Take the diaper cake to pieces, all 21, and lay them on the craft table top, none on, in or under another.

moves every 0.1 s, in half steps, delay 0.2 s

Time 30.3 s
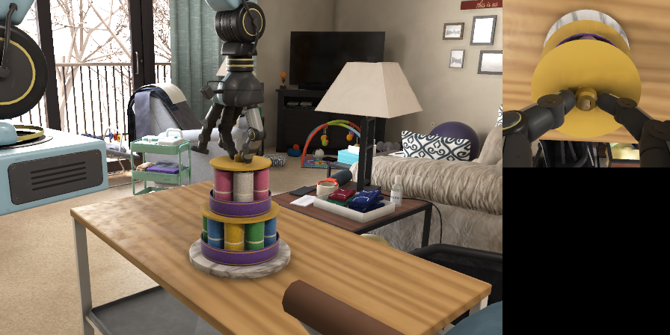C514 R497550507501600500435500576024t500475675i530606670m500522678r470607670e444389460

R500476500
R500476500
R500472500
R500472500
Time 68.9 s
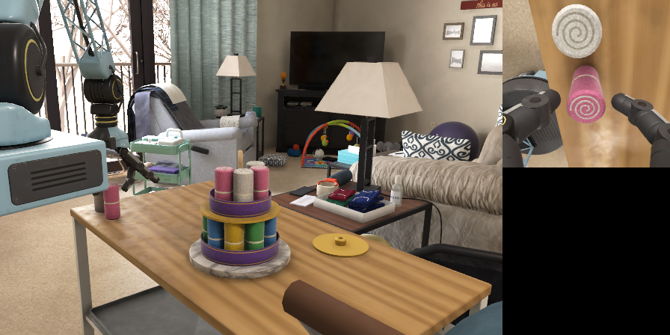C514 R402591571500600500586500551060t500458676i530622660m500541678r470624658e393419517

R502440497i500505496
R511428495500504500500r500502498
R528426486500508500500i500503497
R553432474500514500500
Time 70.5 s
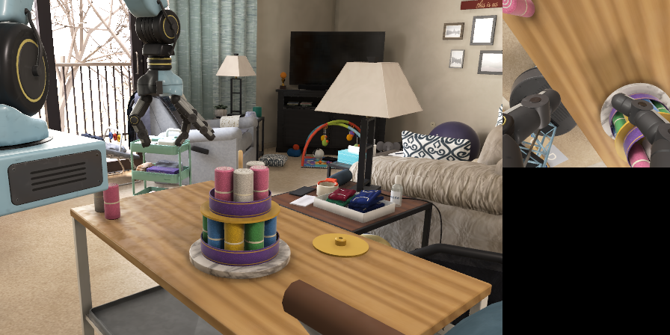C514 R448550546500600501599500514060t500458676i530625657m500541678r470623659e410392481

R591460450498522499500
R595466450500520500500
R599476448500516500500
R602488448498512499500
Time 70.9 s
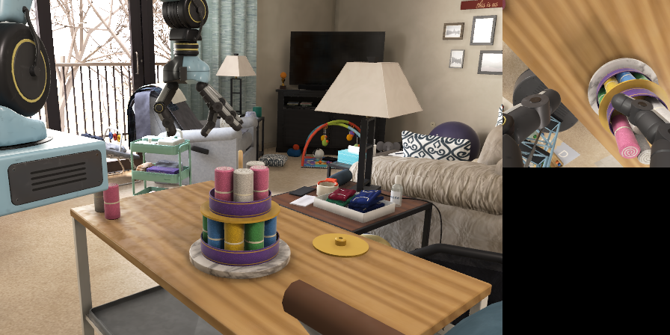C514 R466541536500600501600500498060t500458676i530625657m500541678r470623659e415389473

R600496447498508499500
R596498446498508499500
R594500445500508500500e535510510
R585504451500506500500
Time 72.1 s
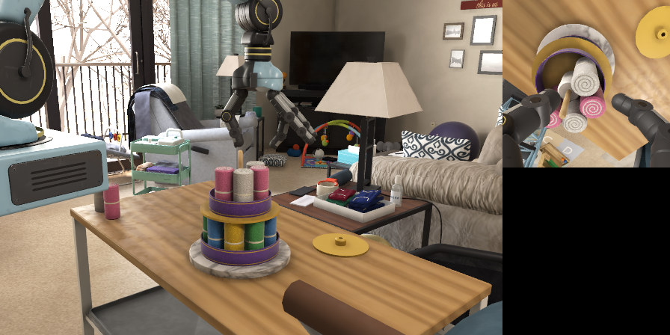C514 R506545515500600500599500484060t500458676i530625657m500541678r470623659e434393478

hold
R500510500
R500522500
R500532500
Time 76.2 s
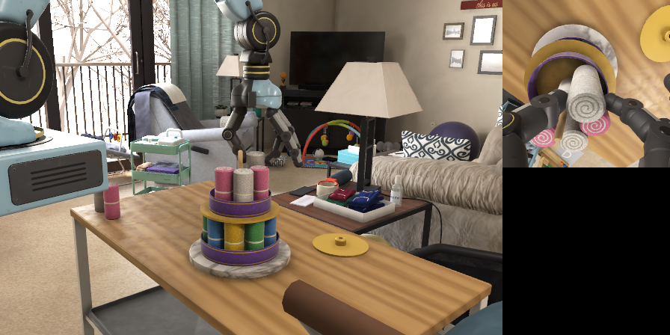C514 R506553515500600500599500484038t500468675i530595676m500529677r470600674e437396482

R471444526
R450466542
R431488554
R422498557
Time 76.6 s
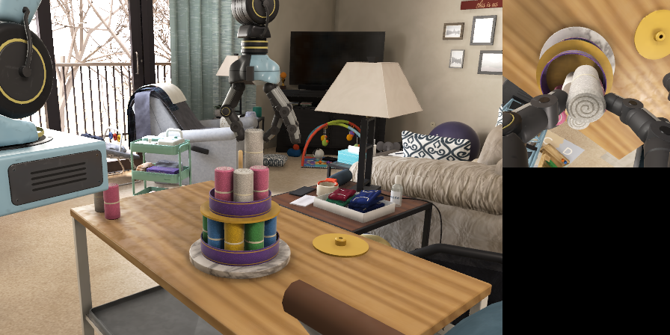C514 R504540517501600501599500484038t500468675i530595676m500529677r470596676e430391474

R416508551
R412516543
R409522538
R405522535
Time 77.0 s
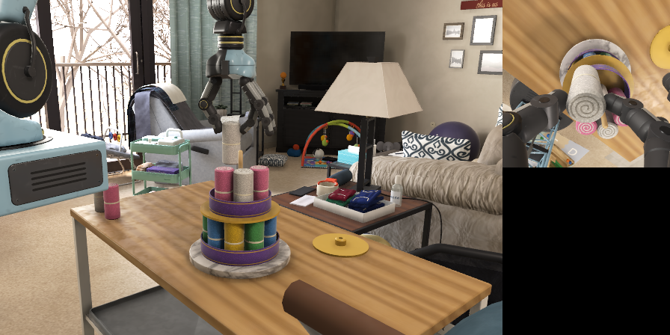C514 R489539528501600500599499484038t500468675i530594676m500529677r470596676e423390475

R403522536
R403524536
R403524536e460506518
R404524537
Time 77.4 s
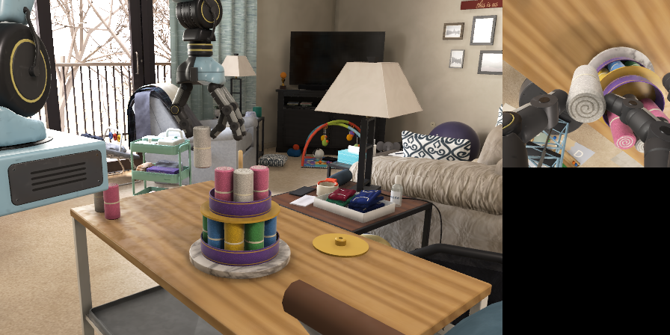C514 R470543535501600500599499484038t500468675i530594676m500529677r470596676e416390476

R405524535
R407524534
R407522534
R404522534
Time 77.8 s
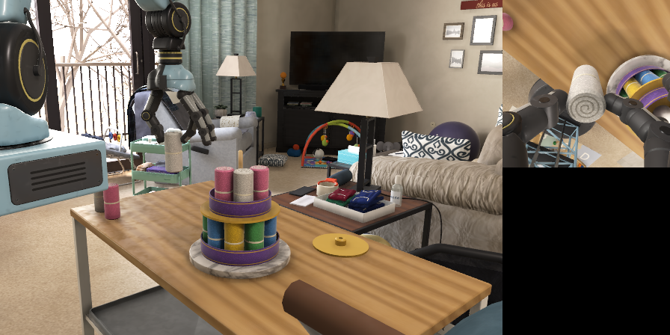C514 R451548542501600500599499484038t500468675i530594676m500529677r470596676e408391480

R402524533
R403524531
R415532529
R427544526
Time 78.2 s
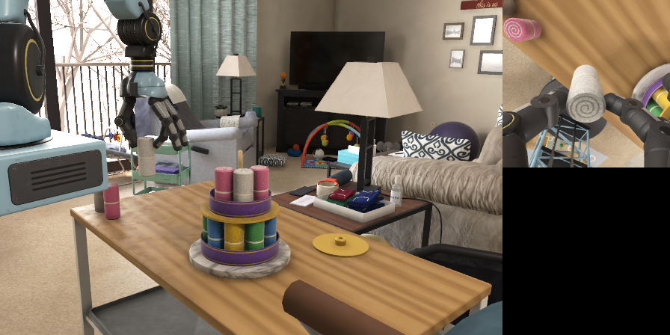C514 R432553549501600500599499484038t500468675i530594676m500529677r470596676e400393484

R450564518
R471582509
R490590503
R500588500
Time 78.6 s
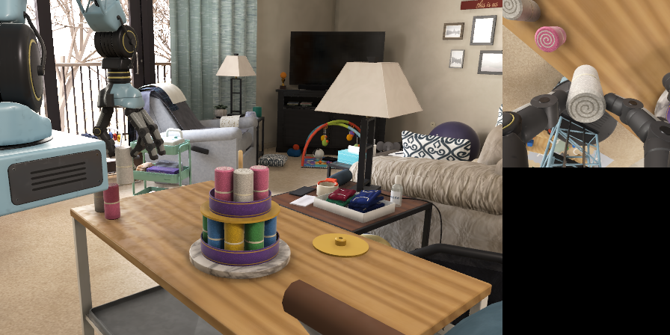C514 R417562554501600500599499484038t500468675i530594677m500529677r470596676e393398491

R504576498
R502564497
R501552498
R501540498
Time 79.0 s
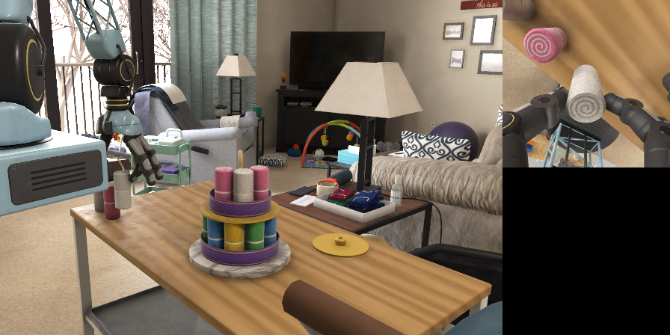C514 R415579555501600499599499484038t500468675i530594677m500529677r470595676e394408505

R501528498
R501518498
hold
hold
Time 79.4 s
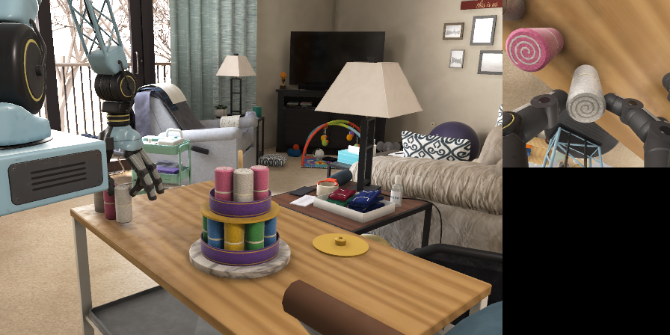C514 R416587555500600500599500484038t500468675i530594677m500529677r470595676e396413511

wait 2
R500500500
R500502500
R500504500
R500506500
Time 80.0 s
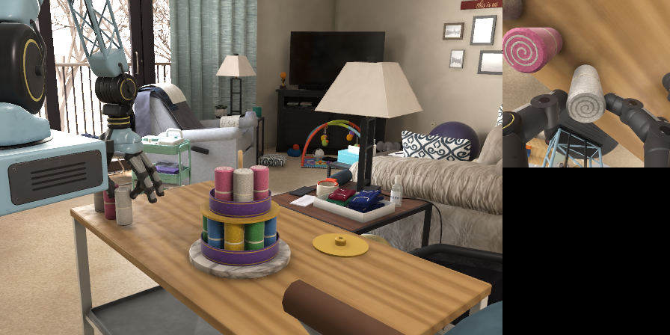C514 R416589554500600500599500484038t500468675i530594677m500529677r470596676e397414512

R500506500
R500506500
R500506500
R500506500
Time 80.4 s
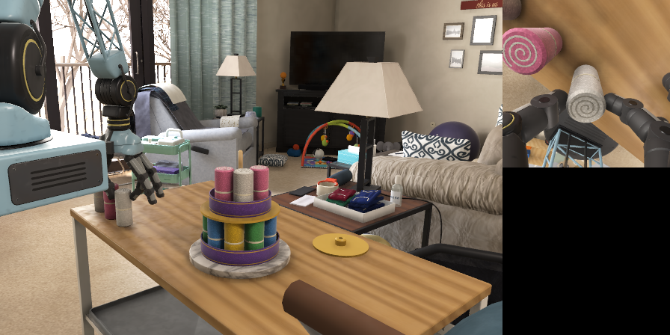C514 R416590554500600500599500484038t500468675i530594677m500529677r470595676e397415512

R501506498
R500500500
hold
R500500500
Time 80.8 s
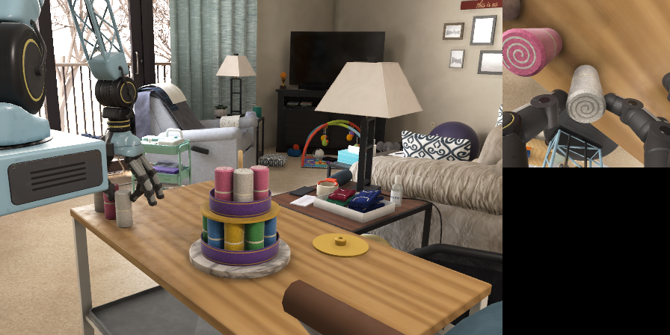C514 R416591555500600500599500484038t500468675i530594677m500529677r470596676e398415513

hold
R501500498
hold
Rt500507498m500490498r500499500
Rt500502499m500497499
Rt500499500m500501500r500501500
Rr500501500
Rt500499500
Rt500499500m500501500
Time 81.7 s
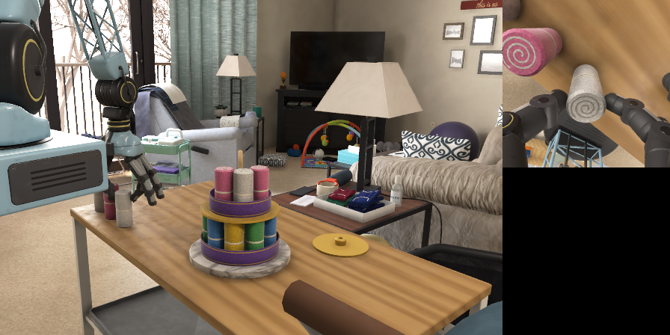C514 R416591555500600500599500484041t500467675i530594677m500531678r470596676e398415513

Rt500497500m500503500
Rt500492500i500510495m500508500r500509495
Rt500491500i500519490m500509500r500516491
Rt500493500i500523486r500517490
Rr500516489
Ri500511491r500513490
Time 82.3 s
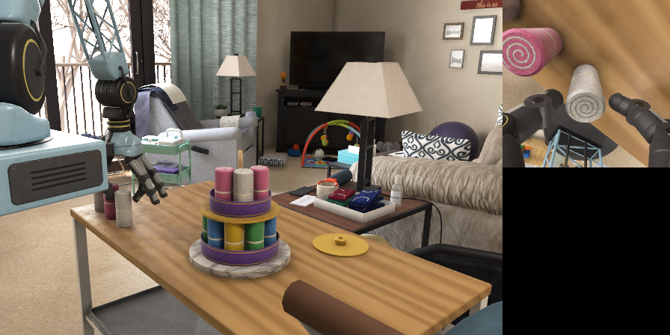C514 R416591554500600500599500484056t500460675i530608670m500539678r470607670e397415513

Ri500508493r500511491
hold
hold
R500486500i500502499
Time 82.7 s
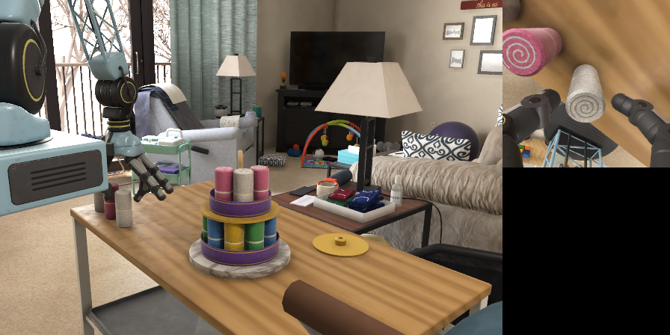C514 R416591555500600500599500484060t500457675i530622659m500541678r470622659e397415513

R500472500
R500454500
R501442498
R505432496500496500500
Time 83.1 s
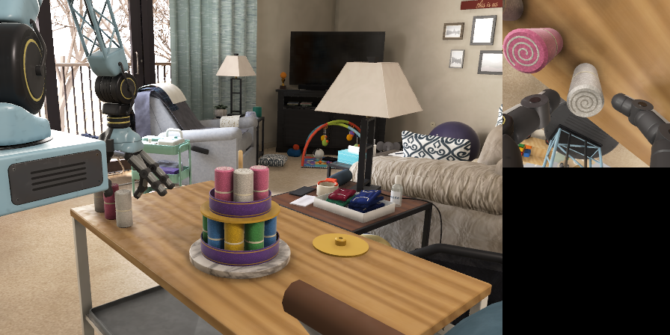C514 R416588555500600500599500484060t500457675i530625657m500541678r470624657e397413511

R510430493500488500500
R524442488500478500500
R536456481498470499500
R544468477498466499500
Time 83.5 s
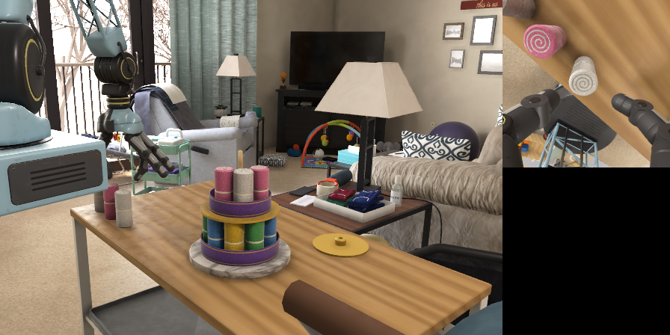C514 R417574554500600501599500489060t500457675i530625657m500541678r470624657e395405502

R543472474497464500500
R546472474499462502500
R548474475500462500500
R545472476500462500500
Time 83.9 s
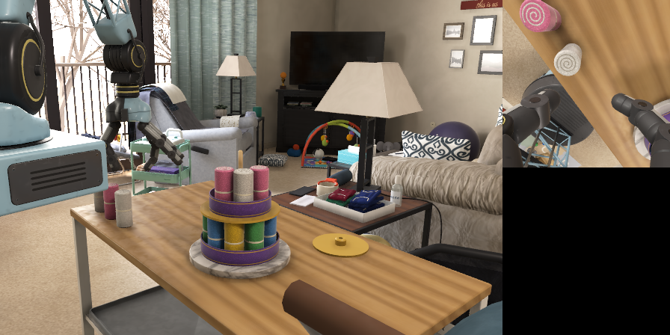C514 R425568549500600500599500513060t500457675i530625657m500541678r470624657e402400494

R544474477498462499500
R544472477498462499500
R545474476500462500500
R545472476500462500500
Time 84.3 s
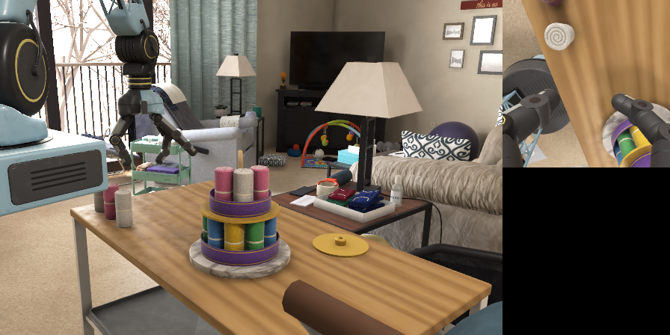C514 R434562544500600500592499539060t500457675i530625657m500541678r470624657e410395488

R545472476500462500500
R545472476498464499500
R543474474497464500500
R543474474499462502500
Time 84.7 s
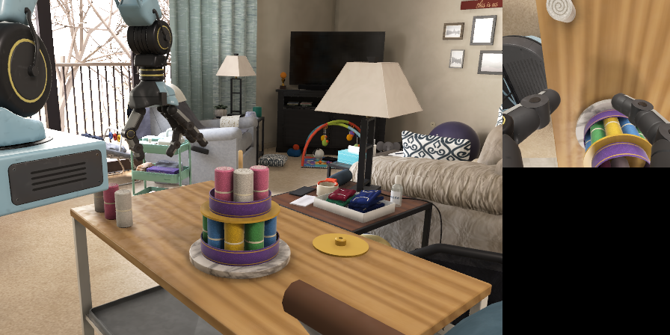C514 R443557540500600501578499562060t500457675i530625657m500541678r470624657e416392481

R543472474500462500500
R545472476500462500500
R545474476498464499500
R546474477498464499500
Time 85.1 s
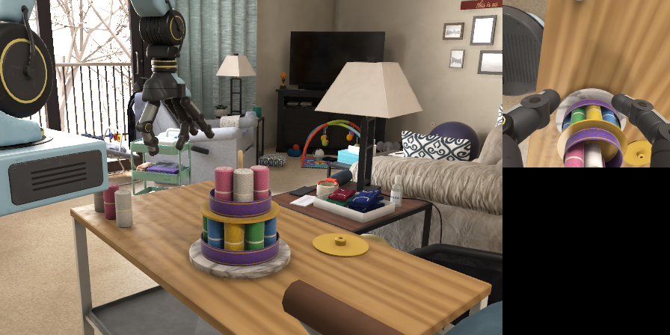C514 R452551534500600501559499581060t500457675i530625657m500541678r470624657e421389473

R546472477500462500500
R546470474500462500500
R546474474500462500500
R543474474498462499500
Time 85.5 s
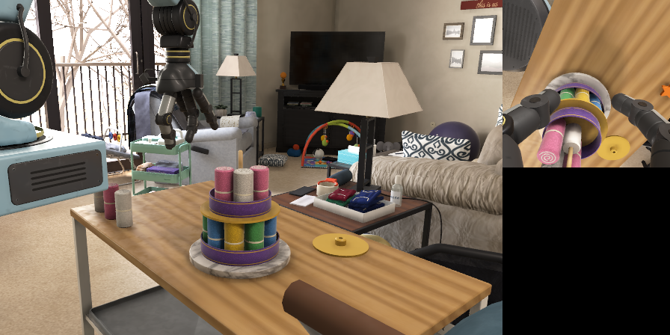C514 R461546530500600501536499593060t500457675i530625657m500541678r470624657e425387467

R543474474498462499500
R546474474498464499500
R551476470500466500500
R560482465500466500500
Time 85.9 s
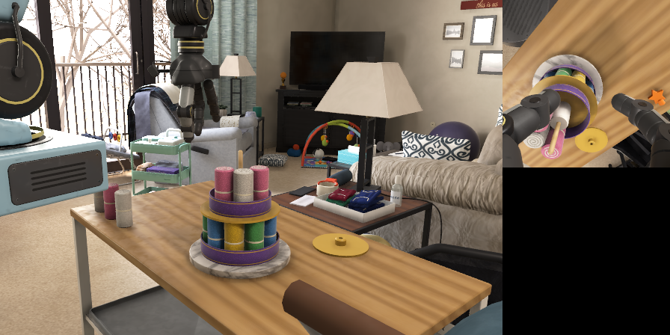C514 R470540525501600500509500600060t500457675i530625657m500541678r470624657e427385460

R569488459500468500500
R583494457498470499500
R593498454498472499500
R598502450498472499500
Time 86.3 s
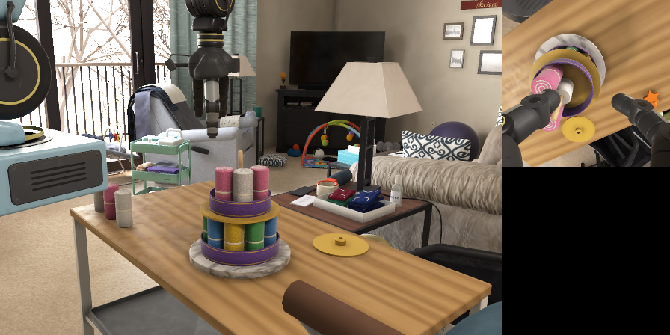C514 R482537517500600501486499599060t500457675i530625657m500541678r470624657e430384455

R594504449500474500500
R580508454500478500500
R565516465498484499500
R540530479498490499500
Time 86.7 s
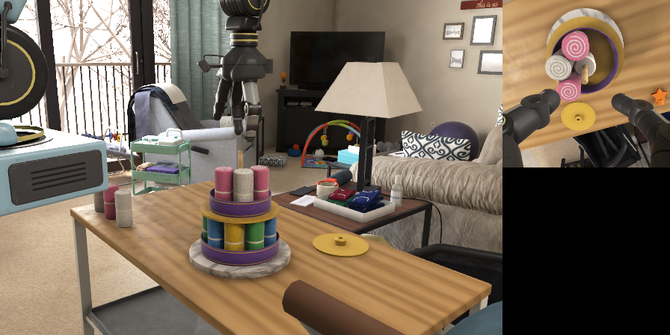C514 R501537507500600501467499595060t500457675i530625657m500541678r470624657e438386454

R517538490
R502536497
R500524500
R500512500
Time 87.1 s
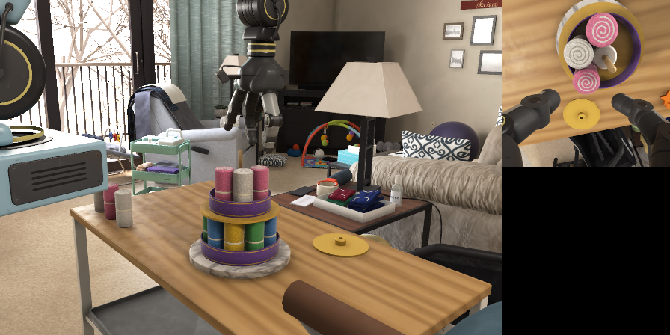C514 R508543504500600500461500592060t500457675i530625657m500541678r470624657e445389456

hold
hold
hold
hold
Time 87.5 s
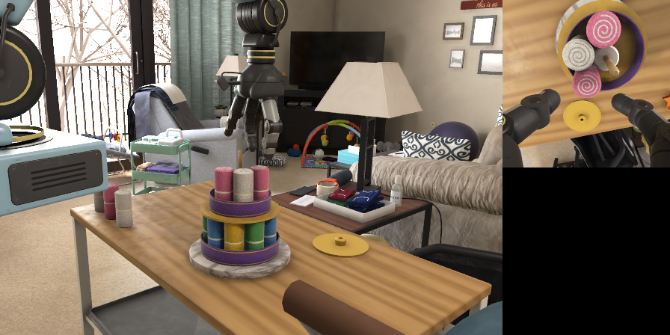C514 R508546503500600500462500592060t500457675i530625657m500541678r470624657e447390457

R500510500
R500520500
R500532500
R500536500
R498542499
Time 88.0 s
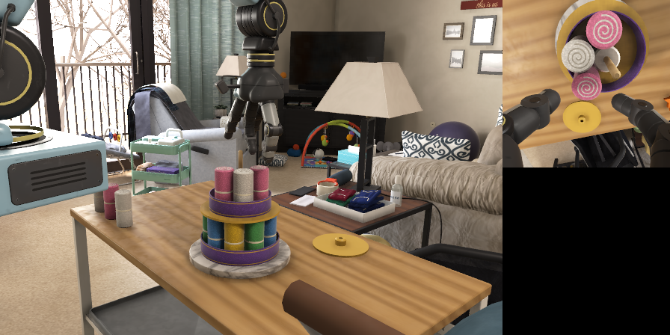C514 R508548504500600500462500592060t500457675i530625657m500541678r470624657e448390458

R500542500
R500536500
R500528500
R500518500
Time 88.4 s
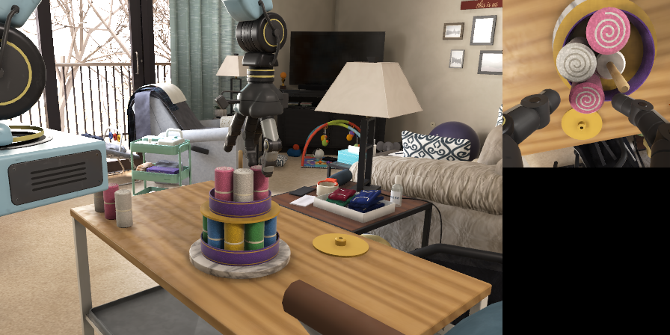C514 R508557503500600500462500592060t500457675i530625657m500541678r470624657e453393462

R500512500
R502506501
hold
hold
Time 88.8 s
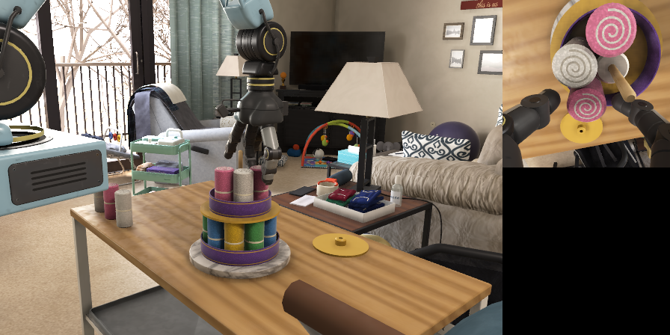C514 R508560504500600500462500592060t500457675i530625657m500541678r470624657e456395464

hold
Rt500503500m500497500
Rt500505500m500495500
hold
Rt500504500m500496500
Rt500504500m500496500
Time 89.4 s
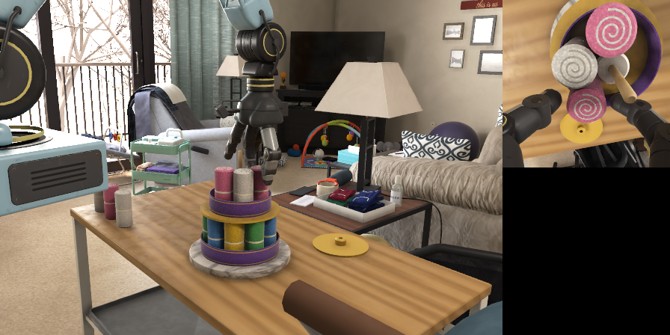C514 R508560504500600500462500592054t500460675i530625657m500538678r470624657e456396464

Rt500504500m500496500
Rt500504500m500496500
Rt500504500m500496500
Rt500504500m500496500
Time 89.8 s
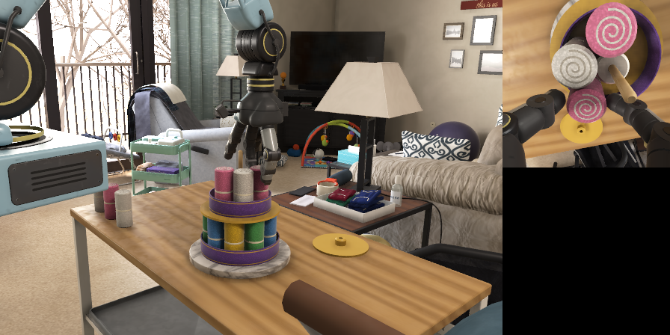C514 R508560504500600500462500592046t500464676i530625657m500533678r470624657e456396464

Rt500504500m500496500
Rt500501500m500498500
Rt500504499i500497502m500492498r500497503
Rt500507498i500493506m500487496r500493506
Rt500509498i500493506m500485496
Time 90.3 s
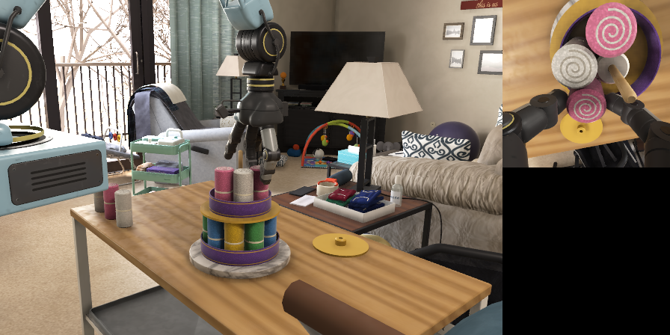C514 R508560504500600500462500592040t500467676i530625657m500531678r470624657e456396464

Rt500510498i500492506m500485496r500492506
Ri500492506r500492506
Ri500492506r500492506
Ri500492505r500492505
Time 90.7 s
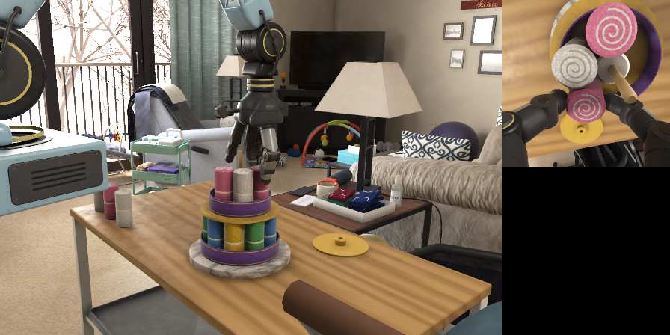C514 R508560504500600500462500592038t500468676i530616664m500529678r470616664e456396464

Ri500492505r500492505
R500498500i500492505r500493504
R500492500i500492505r500492504
R500484500
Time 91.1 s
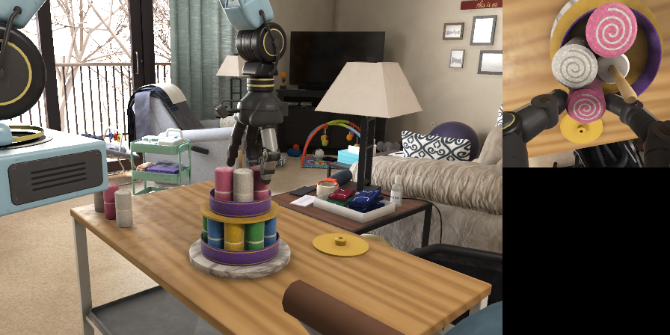C514 R508560504500600500462500592038t500468676i530607670m500529678r470607670e456396464

R498472499r500494503
R498462499i500499500r500494503
R498448499
R500436500e456476476
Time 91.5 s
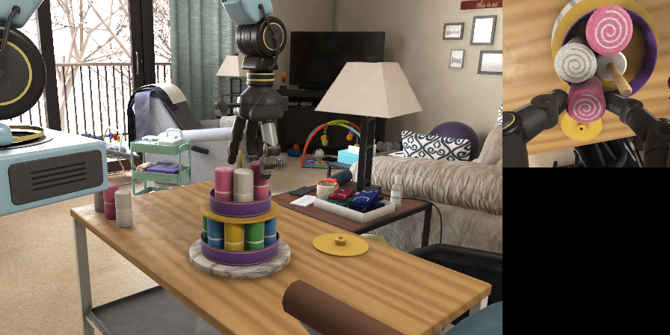C514 R508556504500600500462500592038t500468676i530599675m500529678r470598675e454394463

R500422500i500497501
R498412499
R501404498
R500400497i500497501
